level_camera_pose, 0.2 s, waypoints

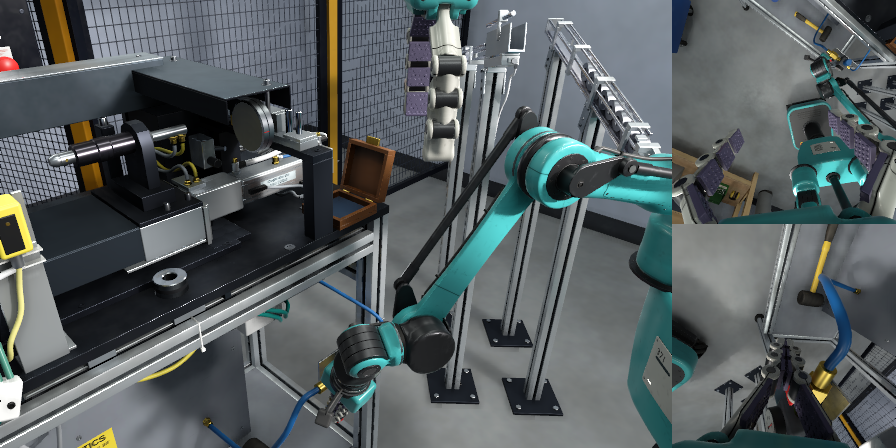R -3 791 730, -16 92 36, -70 -37 61, 0. L 81 154 467, 0 100 0, -1 0 100, 116. Camera 1349, 0 47 89, 100 0 0
R499698433484592536430463561000 L520538367500600500499500600116

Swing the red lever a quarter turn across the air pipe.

R502699436484592537430463561000
